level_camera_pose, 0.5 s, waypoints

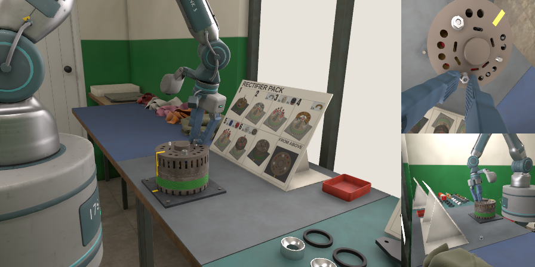R -14 263 881, -19 97 18, -73 -26 64, 16. Camera 399, 0 27 96, 100 0 0
R496566470481597518427474564016

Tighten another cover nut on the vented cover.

R495566470476597508409475533016
